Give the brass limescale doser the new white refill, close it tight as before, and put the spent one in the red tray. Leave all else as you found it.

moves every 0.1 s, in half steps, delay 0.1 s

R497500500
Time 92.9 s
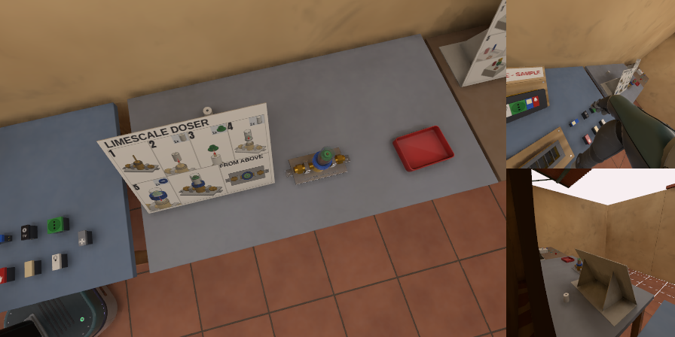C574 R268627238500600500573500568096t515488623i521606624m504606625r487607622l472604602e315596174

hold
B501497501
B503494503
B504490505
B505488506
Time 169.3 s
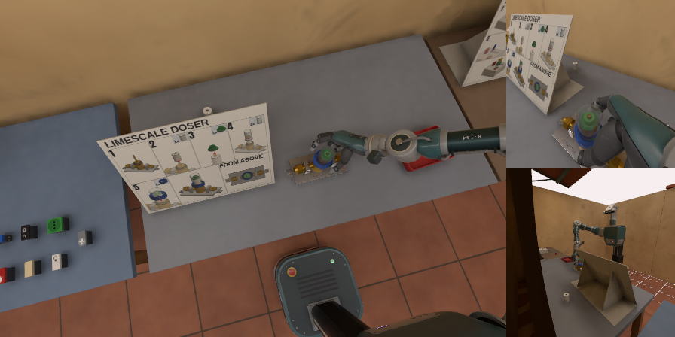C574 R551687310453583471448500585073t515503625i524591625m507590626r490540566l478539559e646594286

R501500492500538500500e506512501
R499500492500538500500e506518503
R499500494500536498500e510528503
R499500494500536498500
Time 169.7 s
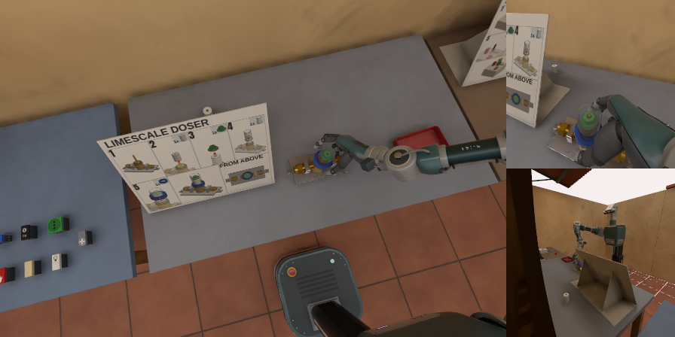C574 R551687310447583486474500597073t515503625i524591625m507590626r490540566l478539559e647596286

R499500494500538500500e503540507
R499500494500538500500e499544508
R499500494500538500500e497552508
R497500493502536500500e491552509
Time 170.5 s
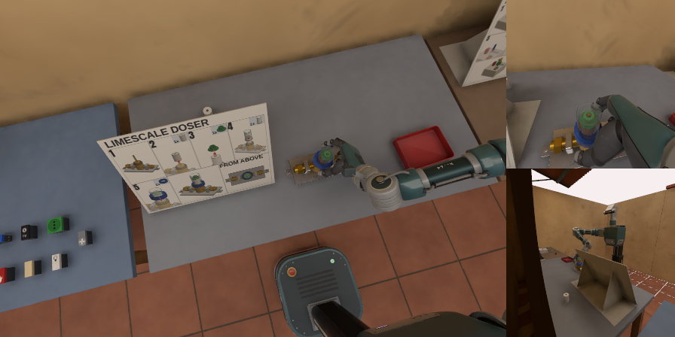C574 R551687309447584515528500596073t515503625i524591625m507590626r490540566l478539559e644614290

R497500495500538498500e469554508
R497500495500536498500e467552505
R497500495500530500500
R499500496500522500500e480536499
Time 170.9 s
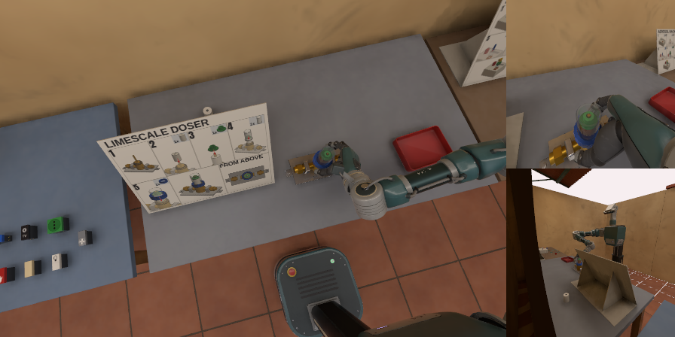C574 R551687309453584528552500585073t515503625i524591625m507590626r490540566l478539559e638625292

hold
R499500496
R498498498502500500500
hold
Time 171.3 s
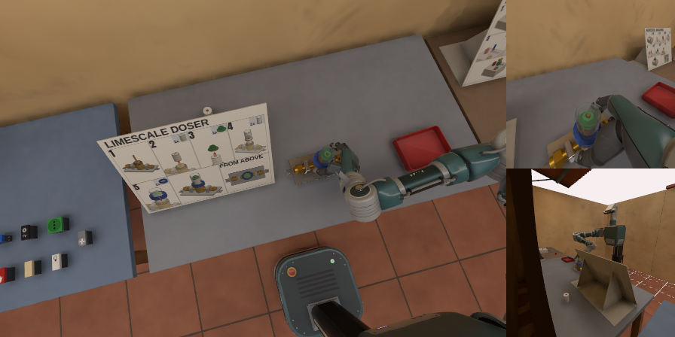C574 R552687309456584532558500581073t515503625i524591625m507590626r490540566l478539559e635629292

Rt500502500i500497500m500497500
R496502497t500504500i500496500m500496500
R496506499t500507500i500494500m500494500
R496504499t500511500i500490500m500490500
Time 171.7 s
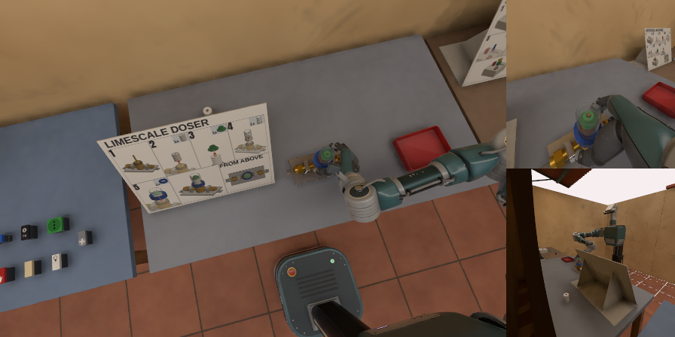C574 R551688309456584532558500581067t515505625i524587625m507587626r490540566l478539559e635629292

Rt500511500i500488500m500488500
Rt500510500i500488500m500488500
Rt500499500i500499500m500499499
R497500495t501512498i499496499m499495497r500500499l500500499
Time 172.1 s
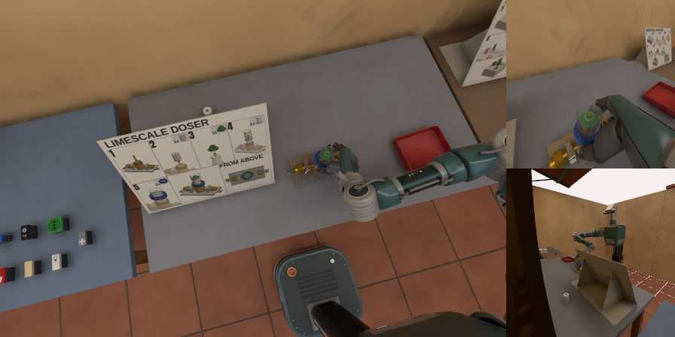C574 R551688310456584532558500581051t515512625i524578626m507579627r490540566l478539559e635630292

Rt502525495i499490498m499489496r500500497l501500497
Rt502531493i498484498m499484496
Ri498484497m500483496r500500497l501501497
R500498498500492500500t502530493i498482497m500481496r500500497
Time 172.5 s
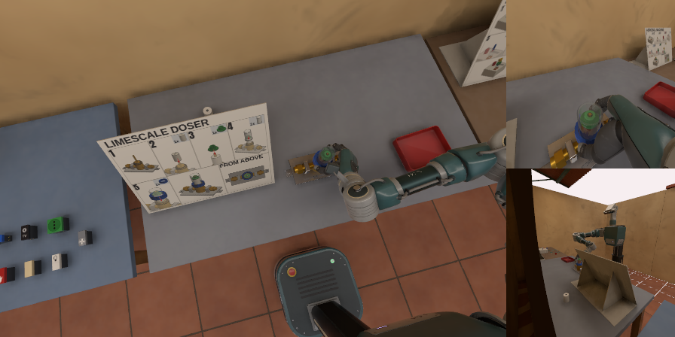C574 R551688309456584532558500581049t515516624i524579625m506580625r490540563l479539557e634630292

R500498498500484500500l500500498e529502492
R500498498500474500500t502531492r500500497l500500498e544508486
R500498500500466500500
R500498500500462500500r500501497l500501498
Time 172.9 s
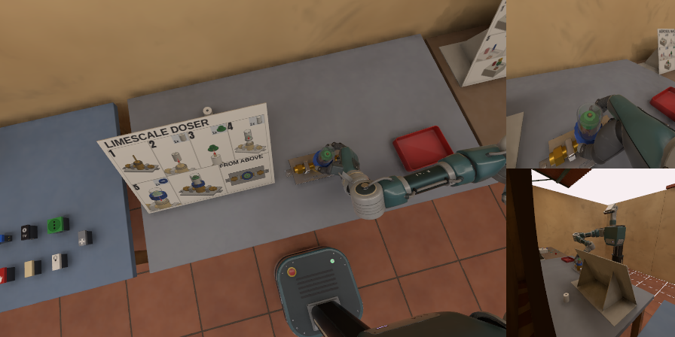C574 R551688310452584525547500588049t515515624i524578625m506580625r490540560l479540554e639630290

R500496500500460500500
R500496500500460500500
R500498500500462500500r499501498l500501498e547478483
R500498502500462502500
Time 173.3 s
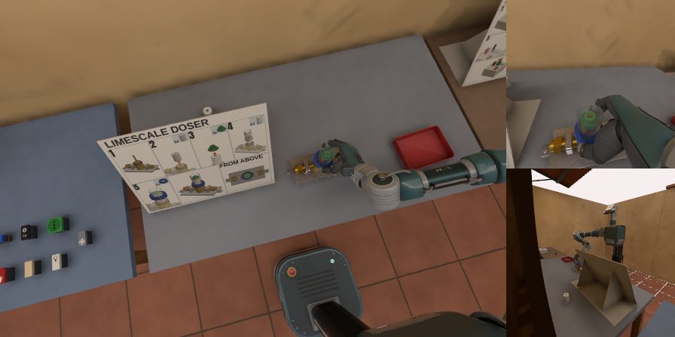C574 R551688310447584511520500598049t515515624i524578625m506580626r490541557l479541552e650627287

R500498502500462502500
R500496502500460500500e530472486
R498498502500460500500
R498498502500462500500
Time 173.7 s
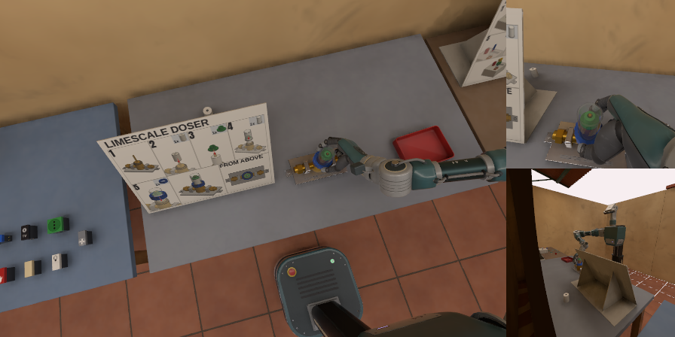C574 R551688310446584493488500599049t515515624i524578625m506579625r490542556l478542551e658621283

R498498502500462500500
R498498502500462500500e504460501
R498498502500462500500
R496498501500462500500
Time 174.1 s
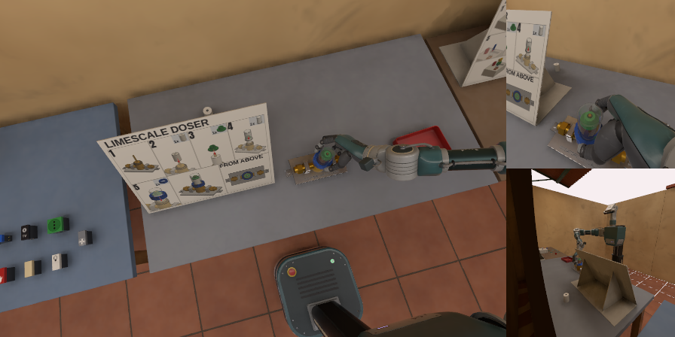C574 R551688310450584479462500592049t515514624i524578625m506579625r490542556l478542551e659614283

R496498499500462502500
R496496499500462502500
R496496501502464500500
R495492503502470500500e433432513
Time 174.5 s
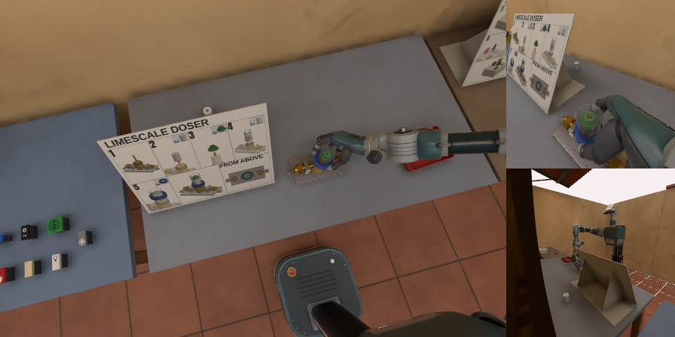C574 R551688310456583467441500580049t515514624i524577625m506579626r490542556l478542551e652602286

R498494502500476500500e465470507
R498496500498478500500t502534492i499487497m500486496r500501500
R498496500500480498500
R498496500500474500500e475496506
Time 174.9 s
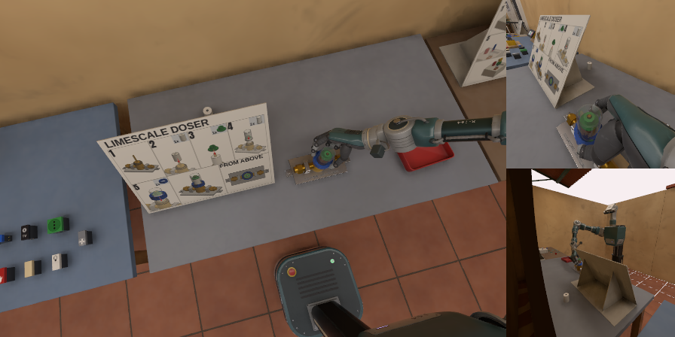C574 R551688310462584460427500569049t515513624i524577625m506578626r490542556l478542551e642593288

R496496501500466500500
R496496501500462500500e468504510
R496494501500462500500e474514510
R496494501500462500500
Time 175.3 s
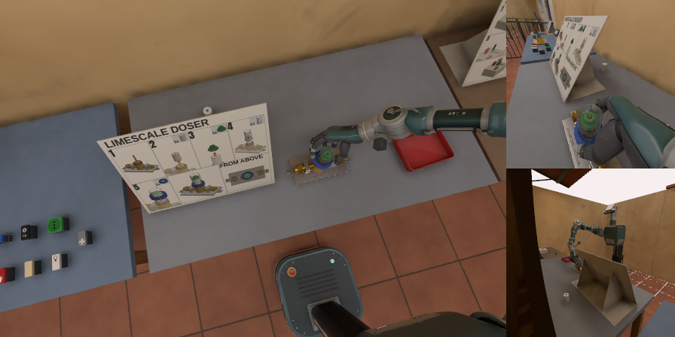C574 R551688310475584451411500546049t515514624i524577625m506578626r490543556l478542551e635593290

R496494501500462500500e478526511
R494494501500462500500e480538513
R494496501500462502500
R494494501502462502500e472536512
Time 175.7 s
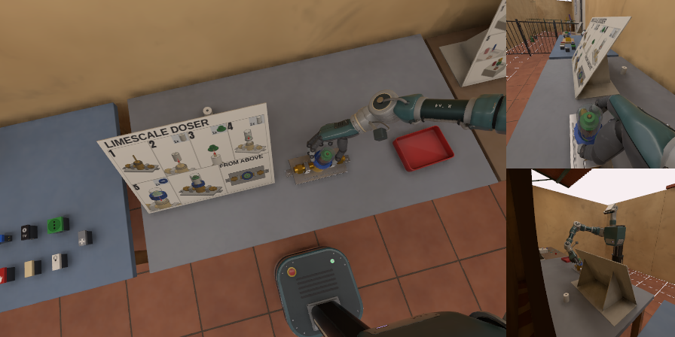C574 R551688310488584446403500523049t515514624i524577625m506579626r490543556l478542551e631597292

R494494501502462500500e472536510
R494494501500462500500e470542510
R494494501500462500500e466544509
R494494501500462500500
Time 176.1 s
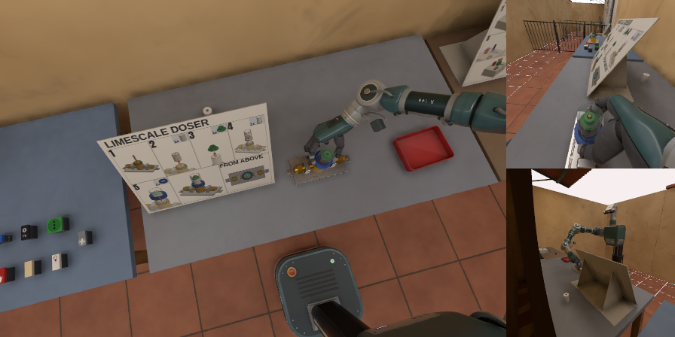C574 R551688310503584445400500496049t515514624i524578625m506579626r490543556l478542551e626604294

R492494501500462502500e457542506
R492494501500462502500i498484497m501483495e457544504
R492494501500462500500
R492494501500462500500
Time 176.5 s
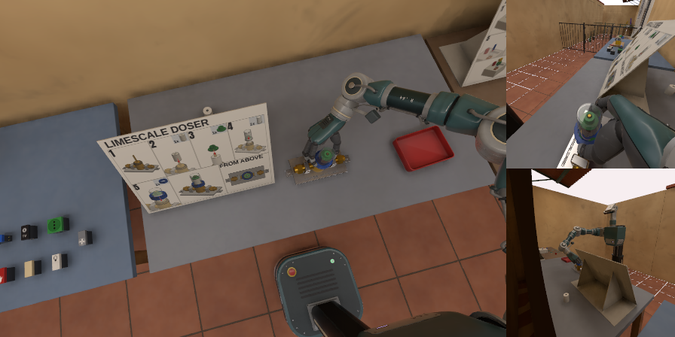C574 R551688310519584449406500465049t515514624i524578625m507579626r490543556l478542551e615613295

R492494499500462500500
R492494499502462502500e448532494
R492492499500464502500
R494492499500470500500
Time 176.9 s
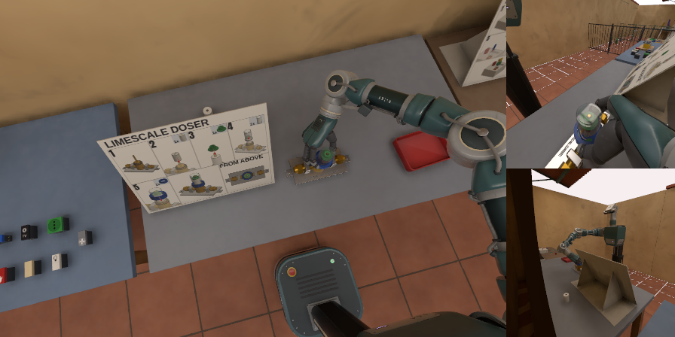C574 R551688310531584455418500443049t516514624i524578625m507579626r490543556l478542551e607617295

R494492499500478500500
R494492499500488500500
hold
hold
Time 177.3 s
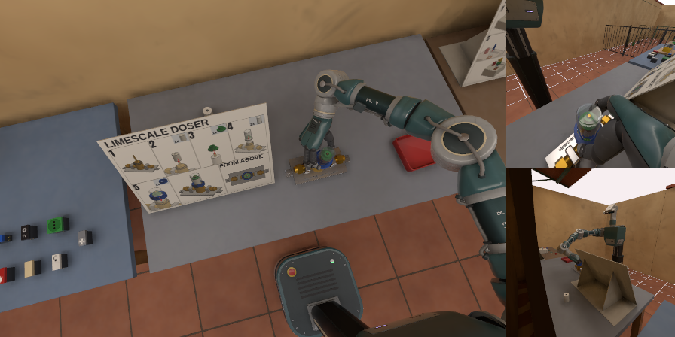C574 R551688310537583459426500432049t516514624i524578625m507579626r490543556l478542551e600620294

Rt500525495i499488498m500488497
Rt500509499i499496499m500496499
Rt500499500i500501500m500501500
Rt500499500i500501500m500501500
Rt500498500i500501500m500501500
Rt500499500i500502500m500502500
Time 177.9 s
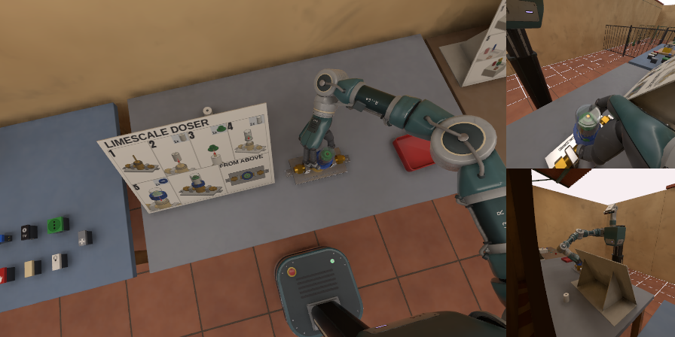C574 R550687310537584459426500433054t516512625i524580625m507581626r490543556l478542551e600619294

Rt500495500i500505500m500505500r500499501l500499501
Rt499490499i500510500m500510499r500497503
Rt499492500r500498506l500499504
Rt500496500m499505500l500499503
